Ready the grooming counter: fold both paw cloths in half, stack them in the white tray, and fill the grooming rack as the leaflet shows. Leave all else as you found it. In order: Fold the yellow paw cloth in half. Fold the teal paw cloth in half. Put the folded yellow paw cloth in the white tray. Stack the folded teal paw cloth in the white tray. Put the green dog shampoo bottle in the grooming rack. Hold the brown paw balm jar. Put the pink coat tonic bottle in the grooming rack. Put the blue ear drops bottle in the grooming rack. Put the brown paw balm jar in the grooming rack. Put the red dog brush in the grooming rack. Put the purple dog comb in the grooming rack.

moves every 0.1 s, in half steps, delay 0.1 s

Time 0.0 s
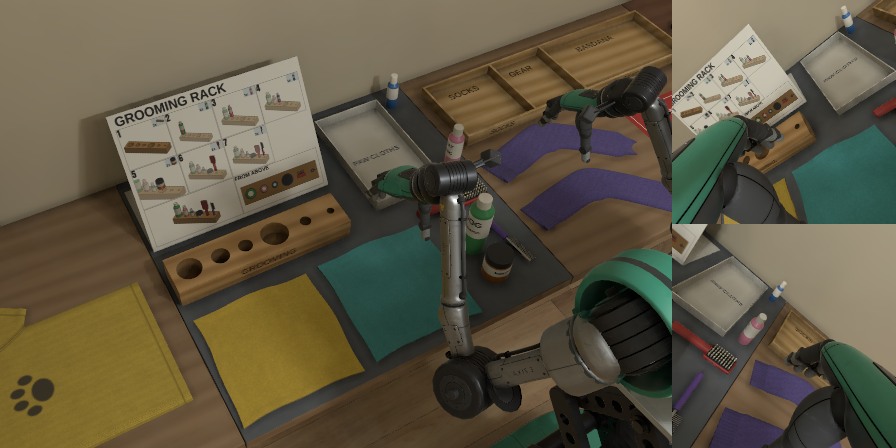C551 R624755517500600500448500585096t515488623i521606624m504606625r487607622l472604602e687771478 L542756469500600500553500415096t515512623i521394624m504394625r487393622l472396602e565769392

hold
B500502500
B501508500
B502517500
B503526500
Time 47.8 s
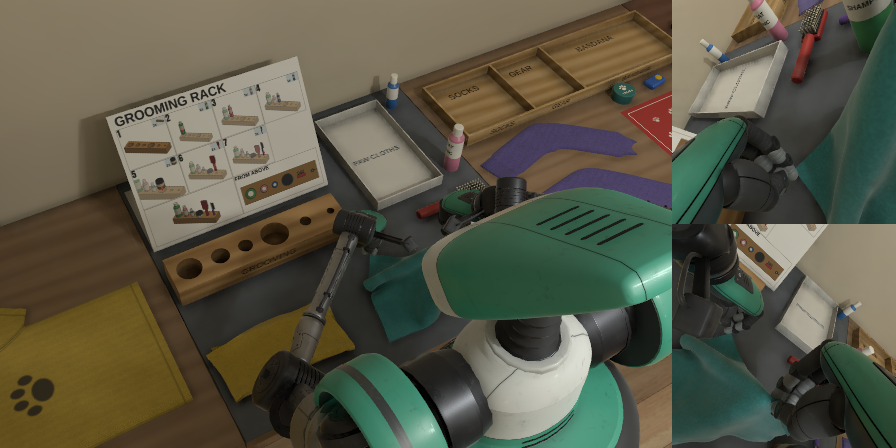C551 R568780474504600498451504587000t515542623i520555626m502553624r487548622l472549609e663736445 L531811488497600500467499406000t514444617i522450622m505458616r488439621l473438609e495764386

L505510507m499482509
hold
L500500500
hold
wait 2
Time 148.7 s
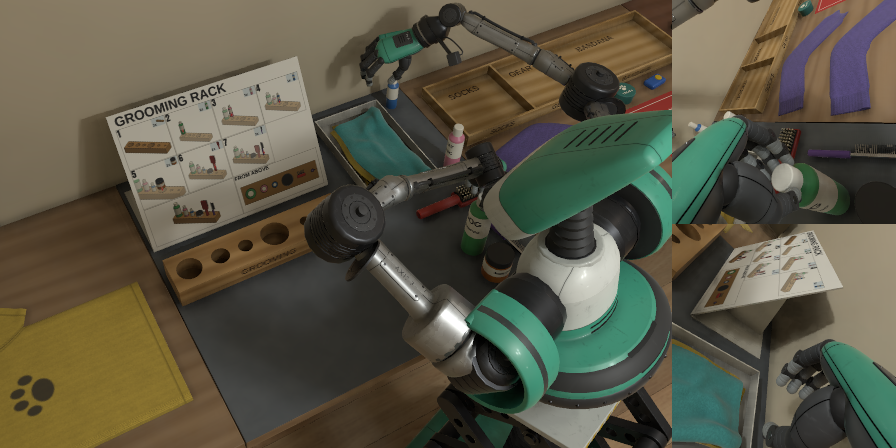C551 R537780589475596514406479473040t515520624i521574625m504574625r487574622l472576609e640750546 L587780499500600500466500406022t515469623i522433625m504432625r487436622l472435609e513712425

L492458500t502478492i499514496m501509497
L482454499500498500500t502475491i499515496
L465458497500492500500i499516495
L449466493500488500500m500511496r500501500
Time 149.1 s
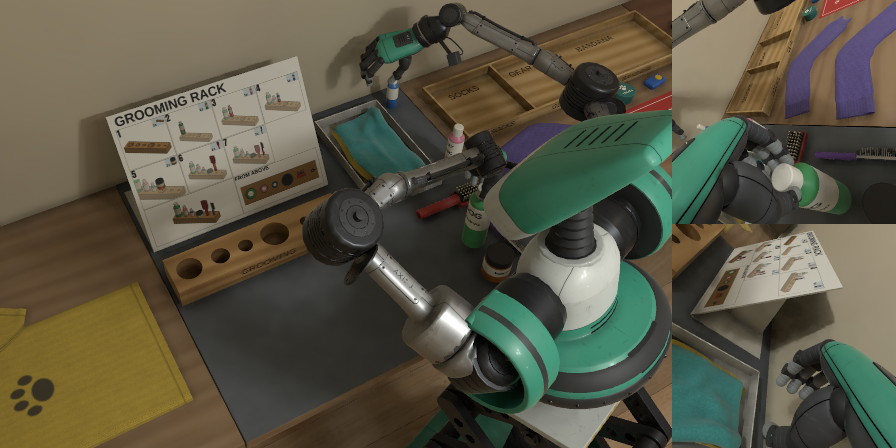C551 R538780589475596514406479473040t515520624i521574625m504574625r487574622l472576609e640750546 L584772499500600500467500406021t516469624i521433625m504432626r487438622l472437609e511711421

L436472489500484500500e479496450
L430476489500482500500
L429480488500480500500
L432482488500482500500
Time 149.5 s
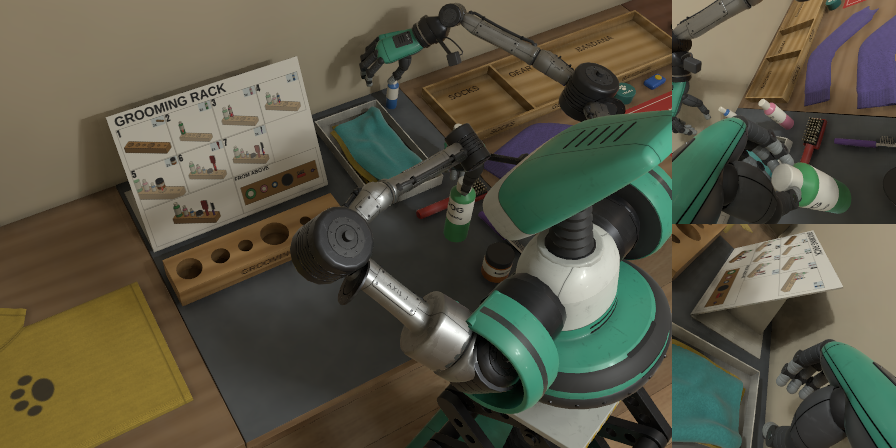C551 R537780589475596514406479473040t515520624i521574625m504574625r487574622l472576609e640750546 L573768497500600500476500403021t515469624i521433625m503433626r487439622l472437609e507711413

L432486488500480500500e485504452
L430490489500480500500
L429490488499480501500
L429490488499480501500
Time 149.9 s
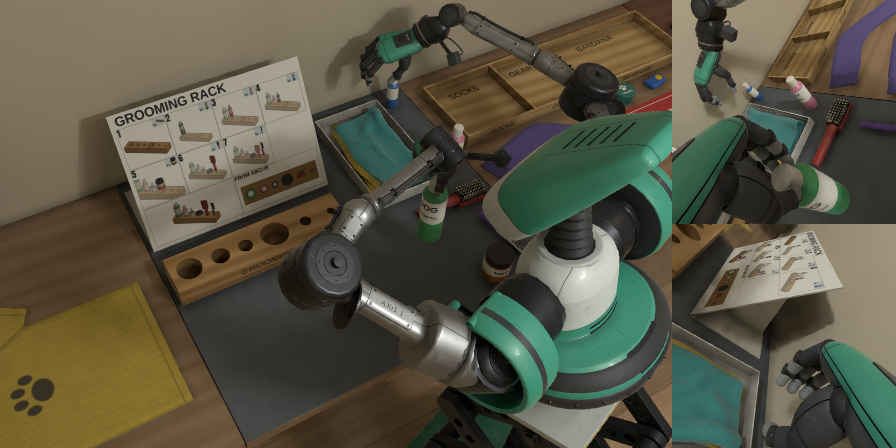C551 R537780589475596514406479473040t515520624i521574625m504574625r487574622l472576609e640750546 L557765494501600500492500400021t515469624i521433625m503433626r487439622l472437609e503713400

L429490485500480500500e490506455
L427492483500478500500
L429490482500478500500
L430492483499478501500
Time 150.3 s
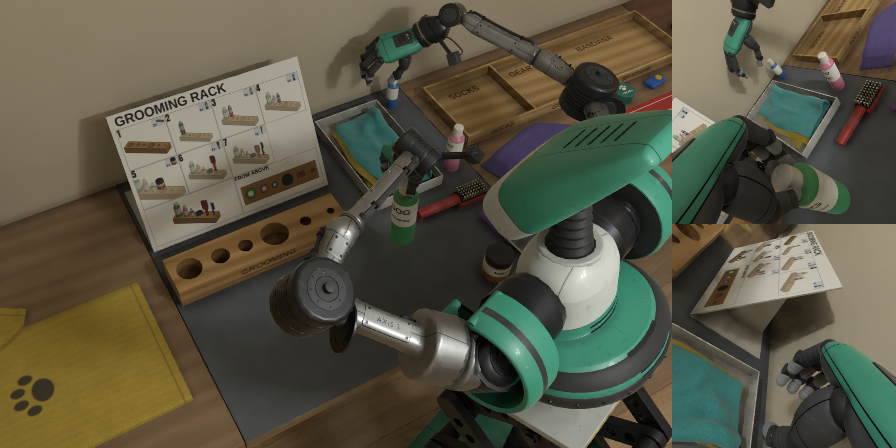C551 R537780589475596514406479473040t515520624i521574625m504574625r487574622l472576609e640750546 L544763492501600500504500400021t515469624i521433625m503433626r487439622l472437609e501715393

L430492483499478501500
L430492483499478501500
L432492482501478501500e501506465
L432492482501478501500
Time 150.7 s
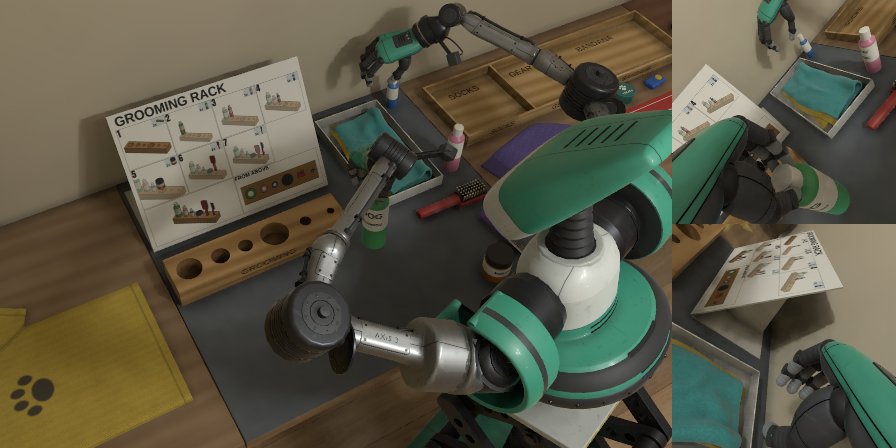C551 R537780589475596514406479473040t515520624i521574625m504574625r487574622l472576609e640750546 L530762488501600500520500402021t515469624i521433625m503433626r487439622l472437609e500718385

L432492482500476500500
L432494482499476501500
L432496482499478501500
L430494483500478500500
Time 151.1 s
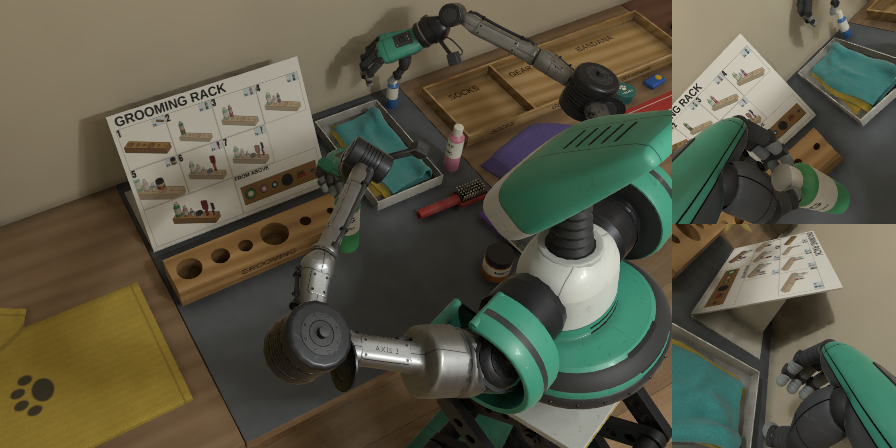C551 R537780589475596514406479473040t515520624i521574625m504574625r487574622l472576609e640750546 L515761484501600500536500407021t515469624i521433625m503433626r487439622l472437609e500720379

L429494482500478500500e501506479
L430494483500476500500
L430496483500476503500
L430498486499478501500
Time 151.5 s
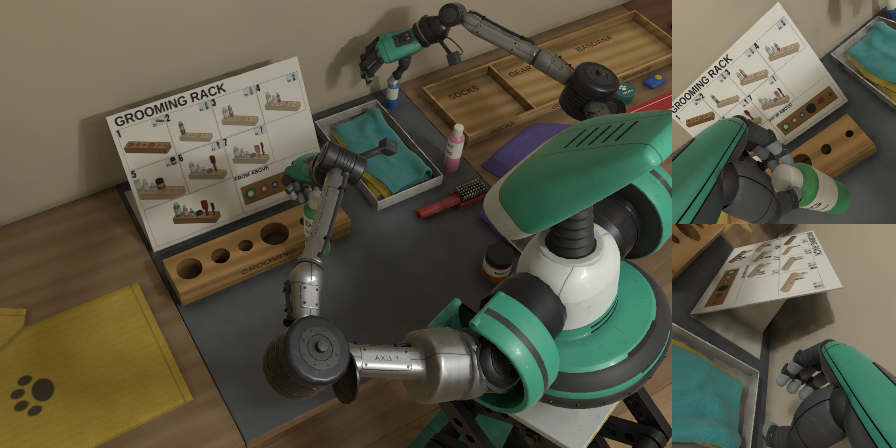C551 R537780589475596514406479473040t515520624i521574625m504574625r487574622l472576609e640749545 L501761480501600500550500413021t515469624i521433625m503433626r487439622l472437609e500722375

L429498488500480500500
L428498489500478500500
L428498489500478503500
L429496490500478503500e503496503
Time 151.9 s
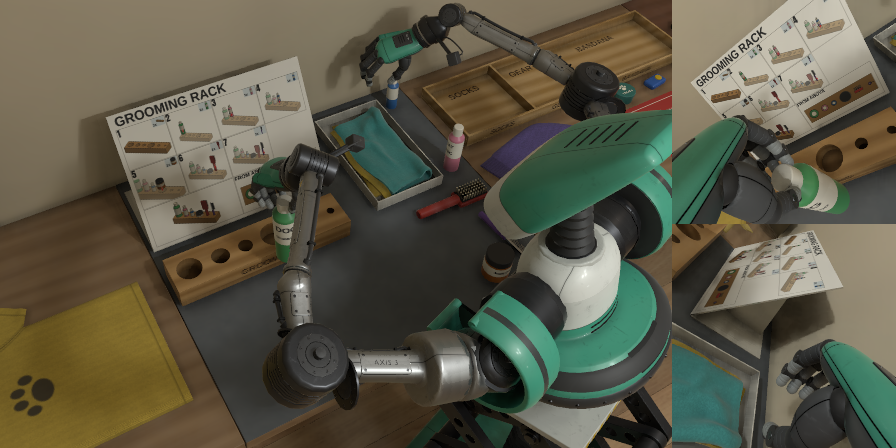C551 R537780589475596514406479473040t515520624i521574625m504574625r487574622l472576609e640750545 L486761477501600500563499422021t515469624i521433625m503433626r487439622l472437609e499724373

L430496492500478500500
L429498493500478500500
L428498495501478501500
L428500492500478503500
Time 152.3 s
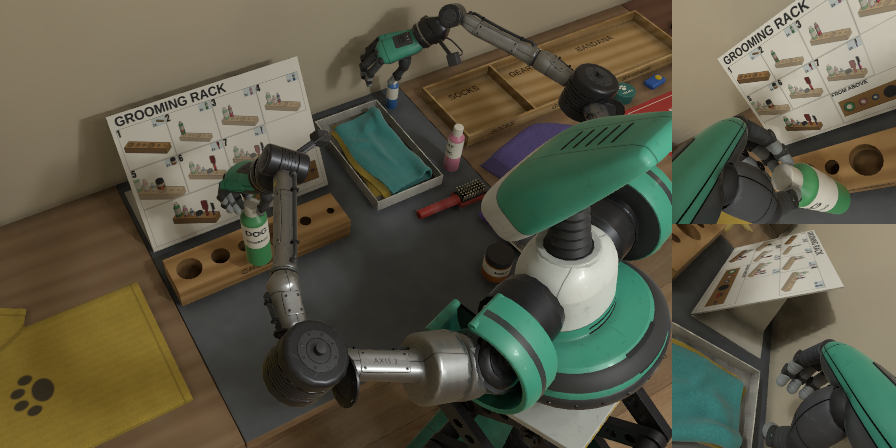C551 R537780589475596514406479473040t515520624i521574625m504574625r487574622l472576609e640750546 L470761475501600500576499434021t515469624i521433625m503433626r487439622l472437609e499724375

L429500493499478501500
L429502496500480500500
L431504497500480500500e498496523
L433502497501482501500
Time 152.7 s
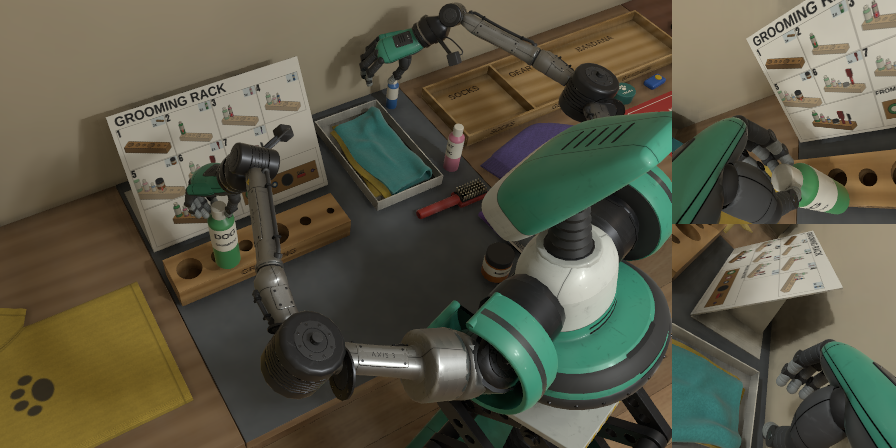C551 R537780589475596514406479473040t515520624i521574625m504574625r487574622l472576609e640750546 L455762474501600500584499446021t515469624i521433625m503433626r487439622l472437609e498724379

L441504499500484503500
L450510500500488503500
L465514499501492501500
L474518498500496500500
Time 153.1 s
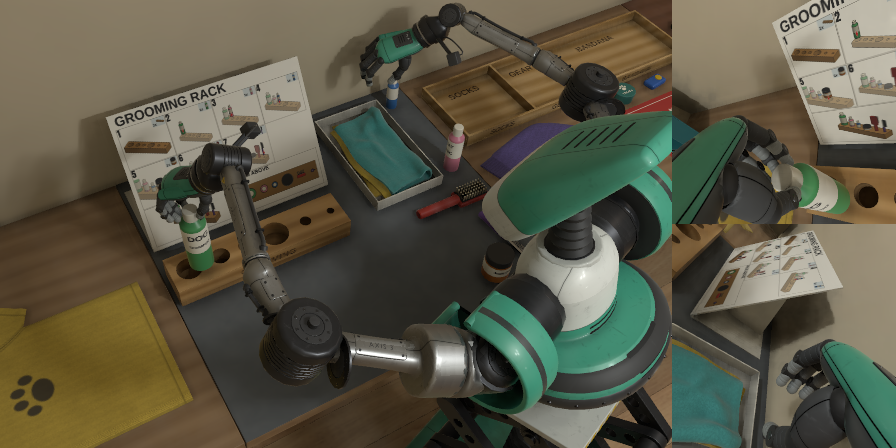C551 R537780589475596514406479473040t515520624i521574625m504574625r487574622l472576609e640750546 L444763474500600500589500455021t515469624i521433625m503433626r487439622l472437609e498724383

L483514498500496500500
L489510500
Lt501476491i499516495m502511496
hold
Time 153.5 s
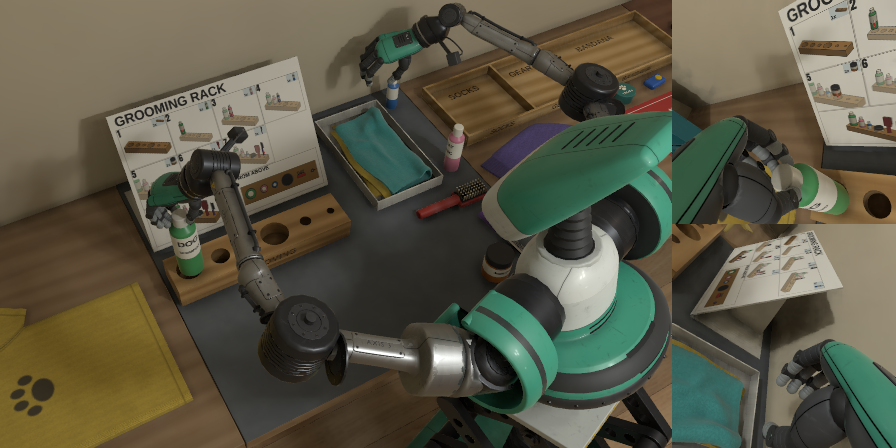C551 R537780589475596514406479473040t515520624i521574625m504574625r487574622l472576609e640750546 L440767474501600500590499457021t515469624i521433625m503433626r487439622l472437609e497726385

L501496499
hold
hold
L501498499500500503500
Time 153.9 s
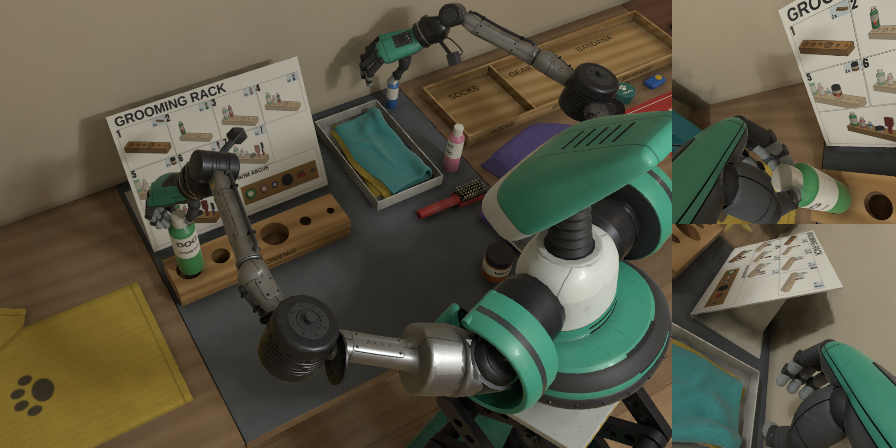C551 R537780589475596514406479473040t515520624i521574625m504574625r487574622l472576609e640750546 L439767473501600500590500457021t515469624i521434625m505433626r487439622l472437609e497726385

L501498499499500504500
L501498499497500506500
L501498499
L503500500500500503500
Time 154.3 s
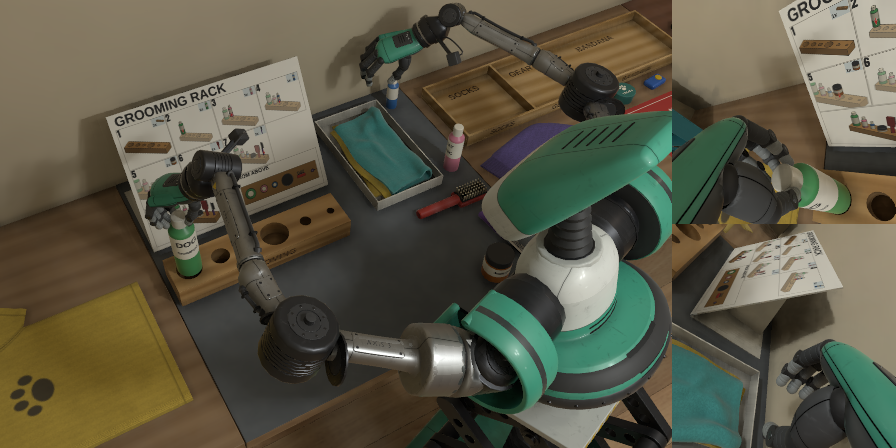C551 R537780589475596514406479473040t515520624i521574625m504574625r487574622l472576609e640750546 L439767473498600499590502457021t515469624i521434625m505433626r487439622l472437609e497726385

L501502499
L501504499
L501506499
L501508501
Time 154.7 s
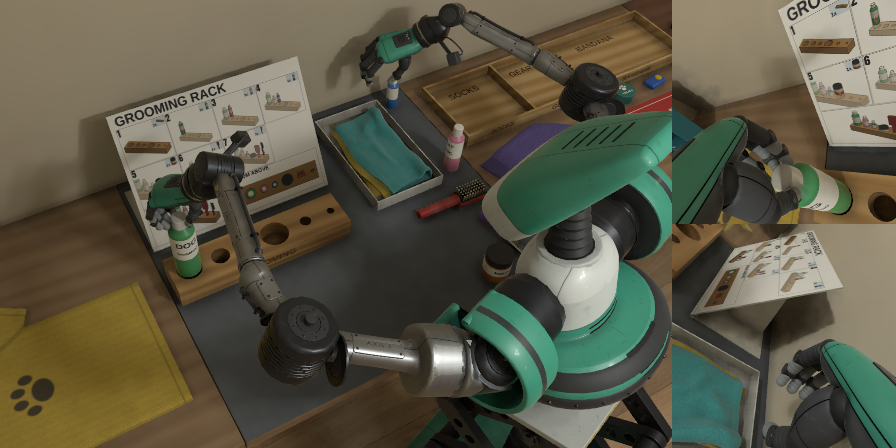C551 R537780589475596514406479473040t515520624i521574625m504574625r487574622l472576609e640750546 L439768473497600499590502457021t515469624i521434625m505433626r487439622l472437609e497726384

L501508501
L500510500
L501510499e500496503
L501510499
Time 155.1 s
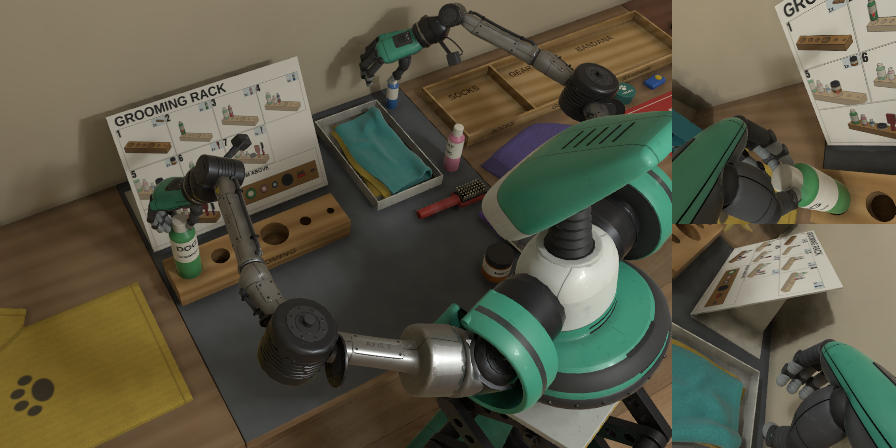C551 R537780589475596514406479473040t515520624i521574625m504574625r487574622l472576609e640750546 L439771473497600499590502457021t515469624i521434625m505433626r487439622l472437609e497727384

L503506500
L501508499
L501508499t503476491m500512495
L500508500
